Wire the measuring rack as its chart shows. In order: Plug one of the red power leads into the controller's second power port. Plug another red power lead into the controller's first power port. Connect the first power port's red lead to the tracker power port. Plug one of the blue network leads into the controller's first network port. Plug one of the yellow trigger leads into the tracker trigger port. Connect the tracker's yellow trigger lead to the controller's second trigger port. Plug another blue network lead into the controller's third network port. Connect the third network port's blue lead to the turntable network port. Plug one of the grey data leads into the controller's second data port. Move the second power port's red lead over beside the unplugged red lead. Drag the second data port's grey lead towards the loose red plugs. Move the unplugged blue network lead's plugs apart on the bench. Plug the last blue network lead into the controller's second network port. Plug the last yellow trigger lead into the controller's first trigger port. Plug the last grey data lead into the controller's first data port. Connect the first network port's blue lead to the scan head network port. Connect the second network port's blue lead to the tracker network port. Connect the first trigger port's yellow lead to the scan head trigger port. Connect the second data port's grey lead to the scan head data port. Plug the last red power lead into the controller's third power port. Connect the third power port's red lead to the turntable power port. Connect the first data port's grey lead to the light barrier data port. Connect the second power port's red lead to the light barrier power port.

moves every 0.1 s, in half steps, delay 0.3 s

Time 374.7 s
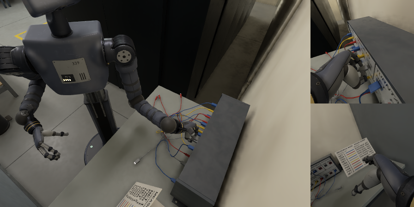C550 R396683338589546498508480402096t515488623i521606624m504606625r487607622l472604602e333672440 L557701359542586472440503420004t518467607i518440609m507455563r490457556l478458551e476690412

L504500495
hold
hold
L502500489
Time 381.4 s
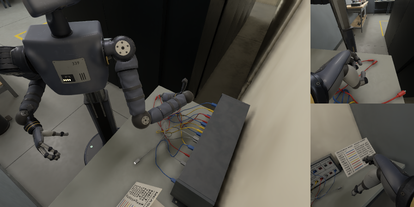C550 R396683338589546498508480402096t515488623i521606624m504606625r487607622l472604602e333672440 L527717444506584554599500489011t517471606i517435608m506456574r490460566l478461559e486670365

L464528519e501492492
L482514509e505492494
L492506503e506494495
Le505498496
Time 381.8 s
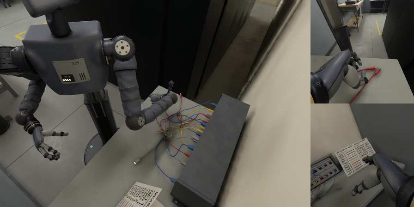C550 R396683338589546498508480402096t515488623i521606624m504606625r487607622l472604602e333672440 L509730454510584554599500483011t517471606i517435608m506456574r490460566l478461559e480670364

hold
hold
hold
hold
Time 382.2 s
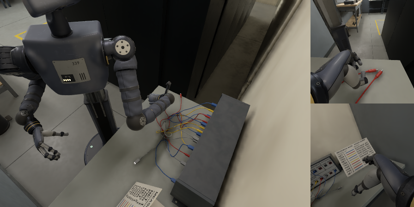C550 R396683338589546498508480402096t515488623i521606624m504606625r487607622l472604602e333672440 L505734455510584553598500481011t517471606i517435608m506456574r490460566l478461559e481669363

hold
hold
L498498501
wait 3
L502516516496510495500
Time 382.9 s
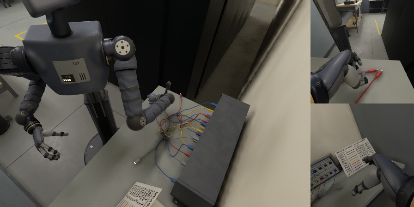C550 R396683338589546498508480402096t515488623i521606624m504606625r487607622l472604602e333672440 L505733456510584553598500481011t517471606i517435608m506456574r490460566l478461559e481669363

L504530532491520492500
L503536538490520490500
L504536535491518492500
L504532525494512495500
L502526513
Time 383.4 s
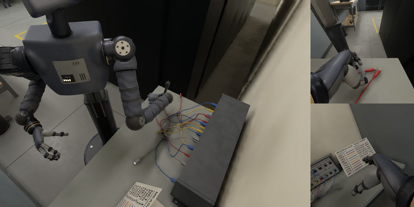C550 R396683338589546498508480402096t515488623i521606624m504606625r487607622l472604602e333672440 L506737459516585550597496474011t517471606i517435608m506456574r490460566l478461559e479671365

L501516504
hold
Li500499500
Lt500496500i500504500
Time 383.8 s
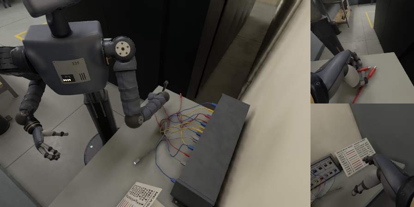C550 R396683338589546498508480402096t515488623i521606624m504606625r487607622l472604602e333672440 L507744464524587544594491466011t517471606i517435608m506456574r490460566l478461559e478675370

Lt500495500i500505500
hold
Li500505500
Lt500498500i500505500
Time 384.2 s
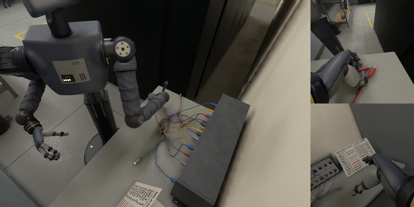C550 R396683338589546498508480402096t515488623i521606624m504606625r487607622l472604602e333672440 L507744464524586544594491466008t517470606i518437607m506456574r490460566l478461559e478676370

hold
Lt500501500i500501500
Lt501493495i501508495m500500499r500500499l501500499
Lt502483490i503515490m500500497r500500497l501500497
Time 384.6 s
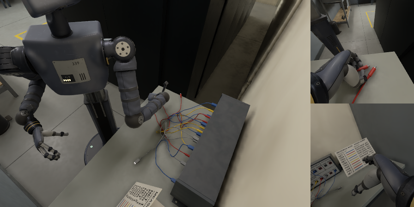C550 R396683338589546498508480402096t515488623i521606624m504606625r487607622l472604602e333672440 L507744464524586544594491467002t517466607i518442608m506456574r490460566l478461559e478676370

Lt504477485i505520485
Lt503482489i504517488m500500497r500500497
Lt502485492i503515491m500500497r500500497l501499497
Lt501490495i502512494m500500497
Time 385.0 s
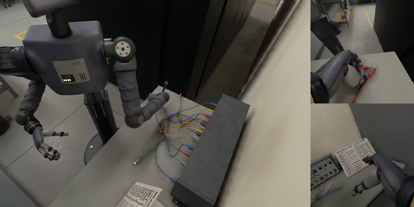C550 R396683338589546498508480402096t515488623i521606624m504606625r487607622l472604602e333672440 L507744464524587544594491467000t517465605i519444607m507456572r490460564l479461558e478676370

Li502511494m500500497r500500497
Lm500500497r500499497l500500498
hold
Lt502490495m500500497r500499497l500500498
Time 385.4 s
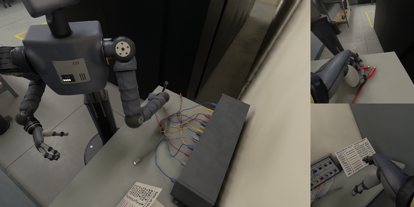C550 R396683338589546498508480402096t515488623i521606624m504606625r487607622l472604602e333672440 L507744464524586544594491467000t517465606i522444608m507456569r490460561l479460554e478676370

L502496499
L506472495
L516446491501504502500m500499498r499499499l500499499
L538434474505510504500
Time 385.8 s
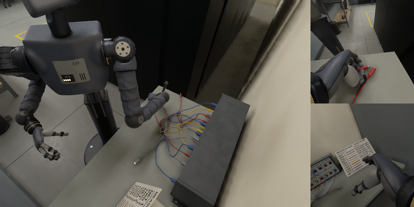C550 R396683338589546498508480402096t515488623i521606624m504606625r487607622l472604602e333672440 L507744464524587544594491467000t517465606i519444608m507456565r490459557l479460552e478676370

L562432456508516507500
L574434445508520507500t502487493i503513491r500499499l500499500e516458458
L577434443506522505500t502485492i503515490e526446451
L577436443505524504500t503483490i504517488e516450455
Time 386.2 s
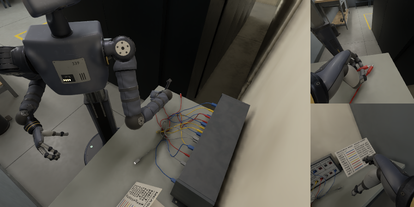C550 R396683338589546498508480402096t515488623i521606624m504606625r487607622l472604602e333672440 L513733460525586545592494462000t517465606i519444608m507455563r490458556l478459551e479672366

L577438443504526502500t503480488i504519486r500499500e502462466
L576440441503528500500t504478486i505521483e505452464
L576442438503530500500t503477485i505522482e508446461
L576446438503532500500e503452468
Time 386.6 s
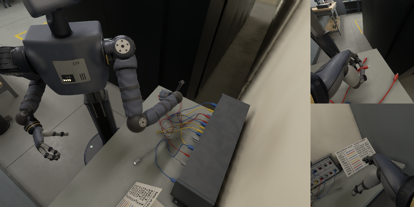C550 R396683338589546498508480402096t515488623i521606624m504606625r487607622l472604602e333672440 L529719448529585544584499446000t517465606i519444608m507455563r490457556l478458551e483662356

L573450441502532499500e504448469
L562458449500528497500t503480487i504520484e506454475
L545468464502520499500t503483490i504517487m500500499r500500499l500500499e501472484
L523482480500512500500t502488494i503514491m500499498r500499498l500499499e498490494
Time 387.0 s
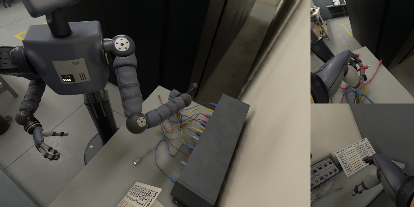C550 R396683338589546498508480402096t515488623i521606624m504606625r487607622l472604602e333672440 L546706434537585537570501429000t517464606i519444608m507455563r490457556l478458551e484652349

Lt502490495i502511493m500499499r500499499e499498498
L500500500
Lm500501501r500500501l501501500
hold
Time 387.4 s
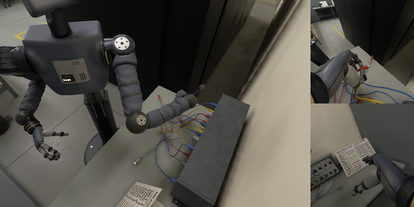C550 R396683338589546498508480402096t515488623i521606624m504606625r487607622l472604602e333672440 L554700427542585532560500420000t517465606i519444608m507454561r490456555l478458550e485645345

hold
Le484532515
Le470564530
Le466574541
Le470572547
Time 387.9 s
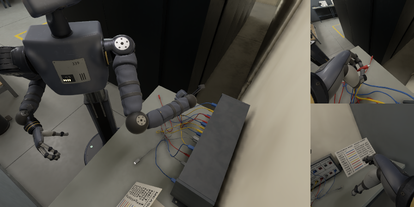C550 R396683338589546498508480402096t515488623i521606624m504606625r487607622l472604602e333672440 L554700427542585532560500420000t518465606i519444608m507455562r490456556l478458550e485645345

L500500500500500500500t502488494i503513491l500500501e474570552
Lt502485492i503515489e477568557
Lt502483490i504517487e481564564
L501500502t503481488i505519485e486560568
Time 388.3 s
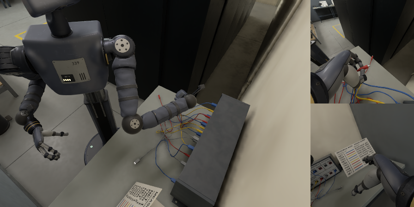C550 R396683338589546498508480402096t515488623i521606624m504606625r487607622l472604602e333671440 L554700427542585532561500420000t518465606i519444608m507455562r490456556l478458550e478660353

Lt503479486i505521483e489556573
Lt503478485i505522482e495552576
Le499546578
Le503540580
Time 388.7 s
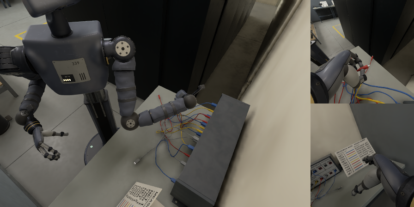C550 R396683338589546498508480402096t515488623i521606624m504606625r487607622l472604602e333672440 L554700427542585533561501420000t518465606i519444608m507455562r490456556l478458551e474674367

Le504526559
hold
Lt503479487i505521483
Lt502483490i504518486r500500499l500500499
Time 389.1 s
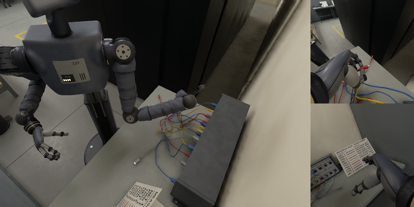C550 R396683338589546498508480402096t515488623i521606624m504606625r487607622l472604602e333672440 L554700427542584533561501420000t518464606i519444608m507455562r490456556l478458551e473684384

Lt502487493i503514490m500499499r499500498l500499499
L499500498500502500500t501491495i502511492
L490496480500514500500r499500500e477510522
L481492454500528500500i501512492m500500501r500500501l501500501e458518547
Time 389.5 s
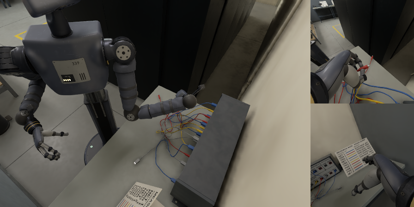C550 R396683338589546498508480402096t515488623i521606624m504606625r487607622l472604602e333672440 L554700427542585532560500420000t518464606i519444608m507455562r490456556l478458551e473685387

L471488434500542500500t503488494l501501501e445522566
L463486420500552500500e446520578
L461486414500556500500t503486493i503513491e457516587
L463486413500556500500t503483491i504515489e478512591
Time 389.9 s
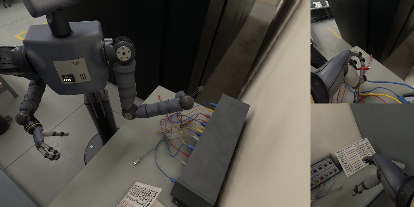C550 R396683338589546498508480402096t515488623i521606624m504606625r487607622l472604602e333672440 L553700422545585528552500414001t516466607i524445607m507454561r489456555l478457550e468687392

L465486414498556501500t503481489i504517487e500508590
L466488411498556501500t503479487i505519485e519504583
L459496406498556501500t503477486i505521483e525500566
L450506400498552501500e516498541
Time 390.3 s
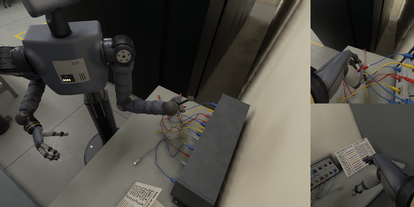C550 R396683338589546498508480402096t515488623i521606624m504606625r487607622l472604602e333672440 L546697406552584511520501402001t518465606i519445608m507454562r490456556l478458551e460691409

L443518397498544501500t503477485e508500514
L441528397500534500500i505522482e501500494
L439538401500526500500e500500483
L438546404498522501500e502500476
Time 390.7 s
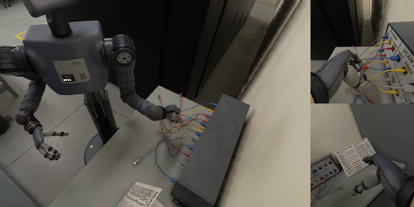C550 R396683338589546498508480402096t515488623i521606624m504606625r487607622l472604602e333672440 L536696382551585487475501403000t518465606i519444608m507454562r490456556l478458551e463691423

L441552407500518503500e502502466
L448556407500514503500e509500456
L472568409500510503500e513498448
L499580416e510496440
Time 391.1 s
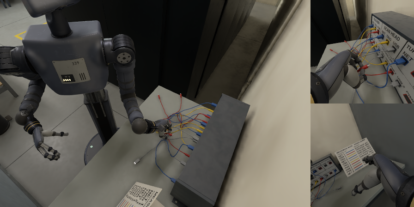C550 R396683338589546498508480402096t515488623i521606624m504606625r487607622l472604602e333672440 L522704361547585477455501411000t518464606i519444608m507454562r490456556l478458551e463691420

L531586427500498503500e515494434
L553584441500494503500
L558560454
L550534467500498503500
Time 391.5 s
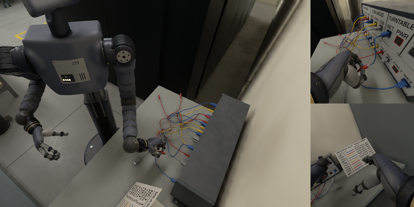C550 R396683338589546498508480402096t515488623i521606624m504606625r487607622l472604602e333671440 L515719341545586474449501414000t518464606i519444608m507454562r490456556l478458551e465691409

L533514480
L516506491500500500500
L508502497t503477484i505522483
Lt502481488i504519487m500500499r500500499l500500499
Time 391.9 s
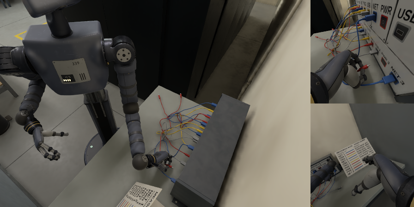C550 R396683338589546498508480402096t515488623i521606624m504606625r487607622l472604602e333672440 L526732331544586476451501413000t518464606i519444608m507454562r490456556l478458551e471688397

Lt501485492i503515491m500500498r500499498l500499499
Lt501488494i502513493m500500499r500500499
hold
Li502513492m500500501l501500501
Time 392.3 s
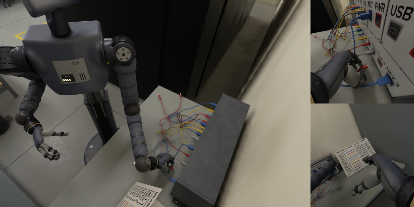C550 R396683338589546498508480402096t515488623i521606624m504606625r487607622l472604602e333672440 L528733329544586476451501413000t518464606i519444608m507454562r490456556l478458551e472688395

hold
hold
hold
hold
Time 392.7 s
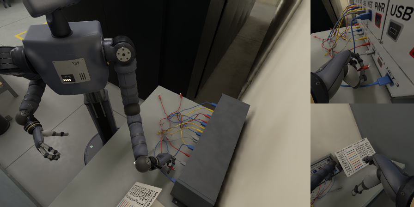C550 R396683338589546498508480402096t515488623i521606624m504606625r487607622l472604602e333672440 L528733329544587476451501413000t517465607i521445609m507454561r490456555l478457550e472688395

L511500494500498503500
L523502488501498504500
L529502486502498506500
L526502488502498506500
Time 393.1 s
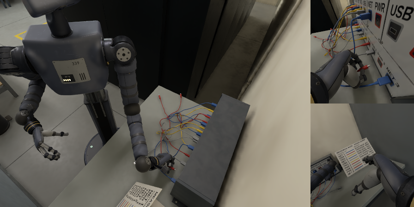C550 R396683338589546498508480402096t515488623i521606624m504606625r487607622l472604602e333672440 L528733329544586476451501413000t517465607i519445609m507454562r490456555l478457550e472688395

L517502492
L508500497
L502500499
hold
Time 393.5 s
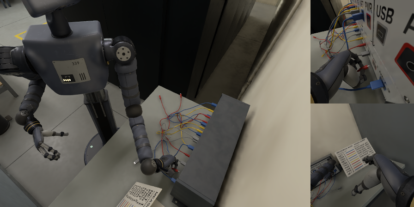C550 R396683338589546498508480402096t515488623i521606624m504606625r487607622l472604602e333672440 L533734327541588478453500412000t517465607i519445609m507454562r490456555l478457550e475686390

hold
hold
hold
hold
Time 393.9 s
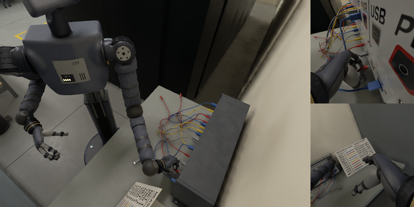C550 R396683338589546498508480402096t515488623i521606624m504606625r487607622l472604602e333672440 L534734326541589478453500412000t517465606i519445609m507454562r490456555l478457550e476686389

hold
L497496500
L498494497
L500496497
